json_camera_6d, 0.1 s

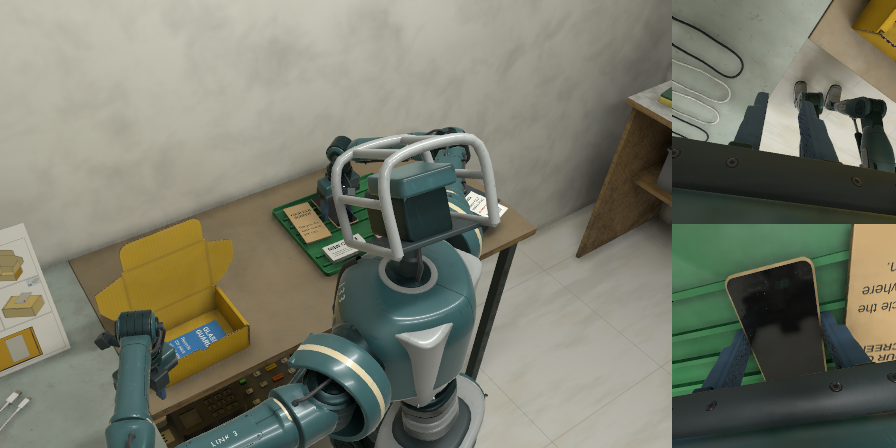R 3 -34 1938, -4 75 66, -83 34 -44, 70. L -349 334 1321, -5 75 66, 60 -51 62, 32. Base. Camera 1274, 5 -75 -66
{"right": {"position": [0.003, -0.034, 1.938], "rotation": [0.551, 0.570, -0.610, -0.834, 0.337, -0.437], "gripper": 0.070}, "left": {"position": [-0.349, 0.334, 1.321], "rotation": [-0.800, -0.426, 0.423, 0.598, -0.505, 0.622], "gripper": 0.032}, "base": [0.000, 0.000, 0.000]}

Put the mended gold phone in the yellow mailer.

{"right": {"position": [0.003, -0.036, 1.936], "rotation": [0.550, 0.571, -0.609, -0.834, 0.336, -0.438], "gripper": 0.059}, "left": {"position": [-0.349, 0.334, 1.321], "rotation": [-0.800, -0.427, 0.422, 0.598, -0.505, 0.622], "gripper": 0.032}, "base": [0.000, 0.000, 0.000]}
